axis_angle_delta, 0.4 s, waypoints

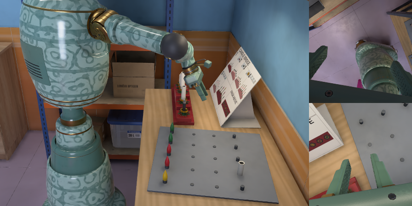R 351 -507 190, 23 -44 -87, -88 -47 0, 36. L 398 262 211, 0 0 -100, 0 -100 0, 110. Base. Camera -768 -1257 849, 65 60 -47, 69 -72 1

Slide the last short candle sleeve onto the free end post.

right position: -6.6 -13.5 -2.5; rotation: 0.00 -0.01 -1.00 12.1
left position: 0.0 0.0 0.0
base: 0.0 0.0 0.0
